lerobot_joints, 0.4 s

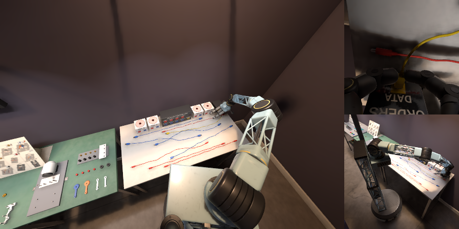R joints 36 88 37 54 -40 43 -127, 898 -252 932, 14 14 -98, -54 84 4, 8, tips 0 -18 158, 30 126 156, 0 14 161, -30 126 156. Torso joints 849. Base. Head 6 53. Camera 13 210 1992, 60 6 -80, 10 -100 0
{"j1.pos": 36.1, "j2.pos": 88.4, "j3.pos": 37.4, "j4.pos": 53.5, "j5.pos": -39.7, "j6.pos": 43.4, "j7.pos": -127.4, "grip.pos": 5, "thumb_x.pos": 0.0, "thumb_y.pos": -17.5, "thumb_z.pos": 158.1, "index_x.pos": 30.3, "index_y.pos": 125.7, "index_z.pos": 156.1, "middle_x.pos": 0.0, "middle_y.pos": 14.1, "middle_z.pos": 160.9, "ring_x.pos": -30.3, "ring_y.pos": 125.8, "ring_z.pos": 155.9, "t1.pos": 848.9, "forward.pos": 0.0, "left.pos": 0.0, "turn_left.pos": 0.0, "pan.pos": 5.6, "tilt.pos": 52.7}

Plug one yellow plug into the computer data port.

{"j1.pos": 33.5, "j2.pos": 89.5, "j3.pos": 37.1, "j4.pos": 49.3, "j5.pos": -39.2, "j6.pos": 46.3, "j7.pos": -126.6, "grip.pos": 0, "thumb_x.pos": 0.0, "thumb_y.pos": 0.2, "thumb_z.pos": 146.5, "index_x.pos": 30.3, "index_y.pos": 126.4, "index_z.pos": 155.5, "middle_x.pos": 0.0, "middle_y.pos": -14.7, "middle_z.pos": 140.3, "ring_x.pos": -30.3, "ring_y.pos": 126.1, "ring_z.pos": 155.7, "t1.pos": 848.9, "forward.pos": 0.0, "left.pos": 0.0, "turn_left.pos": 0.0, "pan.pos": 5.6, "tilt.pos": 52.7}
